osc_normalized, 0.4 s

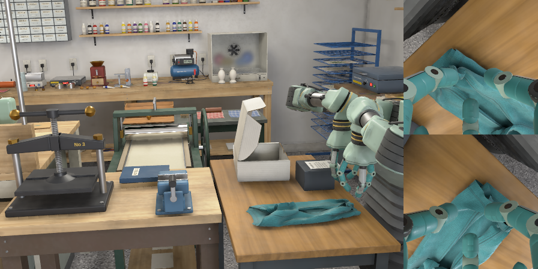R 329 -40 99, 0 8 -100, -18 98 8, 32, tips 0 -24 146, 21 12 147, -21 12 147. L 329 83 100, 0 -8 -100, 17 98 -8, 31, tips 0 24 147, 20 -11 147, -20 -12 147. Base. Camera 860 1265 622, -6 -96 -27, -100 7 -3

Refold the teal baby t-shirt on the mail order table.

[-0.046, 0.020, -0.156, -0.002, 0.001, -0.077, 0.54, 0.000, 0.000, 0.000, 0.000, 0.000, 0.000, 0.000, 0.000, 0.000, -0.046, -0.076, -0.157, -0.014, 0.008, 0.075, 0.55, 0.000, 0.000, 0.000, 0.000, 0.000, 0.000, 0.000, 0.000, 0.000, 0.000, 0.000, 0.000]
